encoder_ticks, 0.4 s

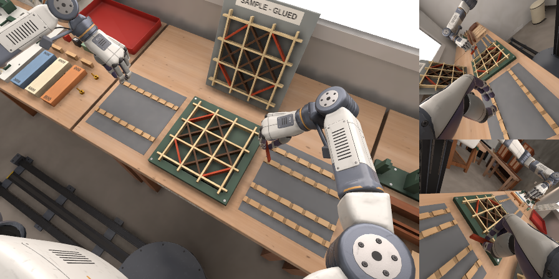R joints 90 30 -101 57 140 -85 -97, 594 -149 73, -6 10 -99, -46 88 11, 0, tips 15 39 124, 17 55 126, 6 44 65, -10 41 58, -21 38 54. L joints 91 62 -87 76 125 -84 -75, 550 348 138, 0 0 -100, -2 100 0, 17, tips 15 -31 124, 24 -62 125, 6 -62 125, -10 -40 66, -21 -39 59. Torso joints 650. Camera 262 -196 740, 36 27 -89, 52 -85 -5
3071,2386,899,2692,3639,1086,943,0,15,39,124,17,55,126,6,44,65,-10,41,58,-21,38,54,3081,2748,1059,2913,3474,1094,1191,17,15,-31,124,24,-62,125,6,-62,125,-10,-40,66,-21,-39,59,650

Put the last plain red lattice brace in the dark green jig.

3042,2210,915,2529,3629,1019,883,0,16,50,120,18,44,122,6,43,65,-10,42,57,-20,39,54,3076,2749,1058,2915,3474,1100,1188,16,15,-31,124,24,-63,125,6,-62,125,-10,-40,66,-21,-39,59,655
